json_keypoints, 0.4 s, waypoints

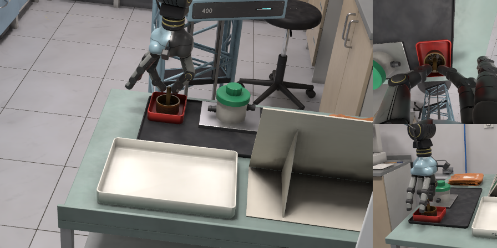R 590 -289 93, 0 0 -100, -47 -88 0, 12, tips 0 -19 175, 30 104 173, 0 16 178, -30 97 175. Camera 2030 -696 920, -80 26 -54, 26 96 8
{"arm": {"points": [590.5, -289.1, 213.4, 597.6, -274.5, 93.4, 582.6, -303.0, 93.4], "thumb": [0.0, -19.0, 175.5], "index": [30.3, 103.7, 172.9], "middle": [0.0, 16.4, 177.6], "ring": [-30.3, 97.2, 175.0]}}

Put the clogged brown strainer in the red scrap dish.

{"arm": {"points": [590.5, -289.1, 282.8, 605.1, -260.7, 162.9, 575.4, -317.0, 162.8], "thumb": [0.0, -34.5, 175.5], "index": [30.3, 123.3, 158.6], "middle": [0.0, 32.3, 177.5], "ring": [-30.3, 122.6, 158.6]}}
